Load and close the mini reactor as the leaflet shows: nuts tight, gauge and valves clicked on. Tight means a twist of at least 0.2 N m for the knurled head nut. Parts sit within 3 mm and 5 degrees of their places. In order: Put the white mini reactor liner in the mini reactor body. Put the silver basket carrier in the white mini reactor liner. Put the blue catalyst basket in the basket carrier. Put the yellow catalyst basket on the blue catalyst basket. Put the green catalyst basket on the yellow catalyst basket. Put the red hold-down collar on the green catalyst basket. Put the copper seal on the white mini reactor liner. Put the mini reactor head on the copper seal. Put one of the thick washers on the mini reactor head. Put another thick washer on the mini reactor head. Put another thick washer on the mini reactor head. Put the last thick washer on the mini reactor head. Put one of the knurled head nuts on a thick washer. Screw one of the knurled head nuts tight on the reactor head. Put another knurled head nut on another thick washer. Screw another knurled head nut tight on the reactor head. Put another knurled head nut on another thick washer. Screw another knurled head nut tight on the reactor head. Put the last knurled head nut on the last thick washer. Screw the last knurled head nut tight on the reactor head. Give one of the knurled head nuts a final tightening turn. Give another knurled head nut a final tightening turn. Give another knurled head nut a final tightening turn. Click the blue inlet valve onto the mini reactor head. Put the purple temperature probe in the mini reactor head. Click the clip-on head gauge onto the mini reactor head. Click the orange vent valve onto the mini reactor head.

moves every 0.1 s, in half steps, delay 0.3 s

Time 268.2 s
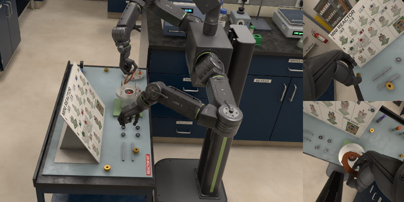C536 R496732629576561477442579518006t515525591i515550592m505538552r492536547l482535543e504664704 L495739540500600500600500505031t513483605i520439605m505439606r491466556l482467550e586702508

R502496498500500504500
R502500496501500506500
R502506498501500508500
R502514500503500510500
R502522502503500510500
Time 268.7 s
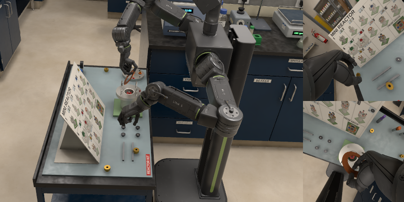C536 R496732629575562477441579518006t515525591i515550592m505538552r492536547l482535543e504664704 L495739540500600500600500505031t513483605i520439605m505439606r491466556l482467550e586702508

R504528502503500512500
R504532502503500512500t499504498i502489493
R506536501504500514500e498496484
R506536501504500516500e500492480
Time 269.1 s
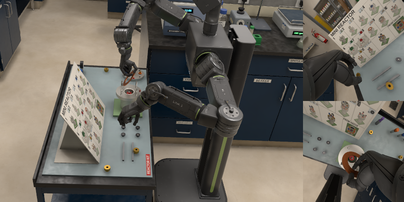C536 R496734629572566478437575519006t515525591i515550592m505538552r492536547l482535543e504663702 L495739540500600500600500505031t513483605i520439605m505439606r491466556l482467550e586702508

R508536501506500517500
R508534499506500521500
R510532501507500525500
R512528499510500533500e505484471
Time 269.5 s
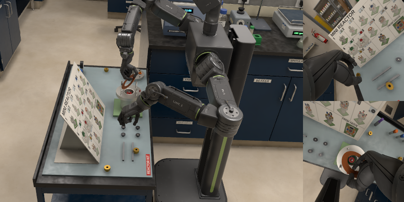C536 R496741629567571479432570521006t514524591i515549592m505538552r492536547l482535543e504662700 L495739540500600500600500505031t513483605i520439605m505439606r491466556l482467550e586702508

R512528499510500537500e503488470
R514526498510500539500e500496466
R514526496511500541500e498500464
R516526496511500541500e496508460
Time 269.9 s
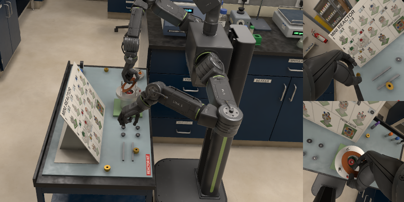C536 R497746628556581483423559524007t514524591i515549592m505538552r492536547l482535543e505660696 L495740540500600500600500505031t513483605i520439605m505439606r491466556l482467550e586702508

R514526496511500541500e491516459
R514526498510500539500e491520455
R512526499510500539500e492522449
R512528499512500539500
